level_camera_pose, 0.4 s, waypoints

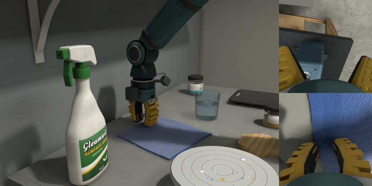R 5 292 731, -1 100 0, 71 0 -70, 28. L 326 140 33, 0 100 0, 84 0 -54, 87. Camera 319, -1 28 96, 100 2 0
R501573433499600500571500430028 L581535258500600500584500446087

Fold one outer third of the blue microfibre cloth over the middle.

R501576433500600500571500429026
